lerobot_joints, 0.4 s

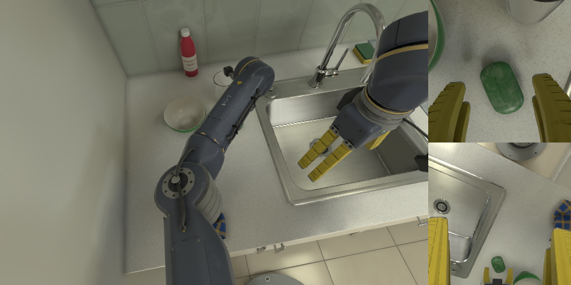R joints 103 35 -85 126 -112 115 -131, 429 -124 296, 0 0 -100, -9 100 0, 110. L joints 75 -5 -79 49 84 -99 -86, 771 -61 59, 30 9 -95, 18 -98 -3, 79. Camera 319 165 719, 48 -16 -86, -38 -92 -4
{"right_j1.pos": 102.8, "right_j2.pos": 35.2, "right_j3.pos": -84.6, "right_j4.pos": 126.3, "right_j5.pos": -112.2, "right_j6.pos": 115.2, "right_j7.pos": -131.1, "right_grip.pos": 100, "left_j1.pos": 74.7, "left_j2.pos": -4.6, "left_j3.pos": -79.4, "left_j4.pos": 48.9, "left_j5.pos": 83.8, "left_j6.pos": -98.7, "left_j7.pos": -85.8, "left_grip.pos": 72}

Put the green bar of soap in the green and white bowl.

{"right_j1.pos": 102.7, "right_j2.pos": 35.3, "right_j3.pos": -84.6, "right_j4.pos": 126.3, "right_j5.pos": -112.2, "right_j6.pos": 115.1, "right_j7.pos": -131.1, "right_grip.pos": 100, "left_j1.pos": 75.2, "left_j2.pos": -7.5, "left_j3.pos": -76.9, "left_j4.pos": 41.0, "left_j5.pos": 87.5, "left_j6.pos": -101.1, "left_j7.pos": -77.8, "left_grip.pos": 71}
